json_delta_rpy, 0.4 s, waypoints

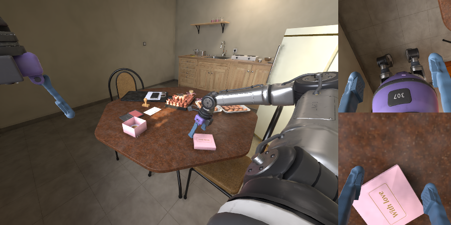R 390 -611 52, 25 -4 -97, -15 -99 0, 90. L 442 -50 352, 0 0 -100, 0 -100 0, 100. Camera 101 -67 492, 60 -65 -48, -74 -68 0

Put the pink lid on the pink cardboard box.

{"right": {"position": {"x": -8.4, "y": 2.2, "z": -30.3}, "rotation": {"roll": 0.1, "pitch": 0.1, "yaw": 0.0}}, "left": {"position": {"x": 0.3, "y": -0.3, "z": -0.2}}}
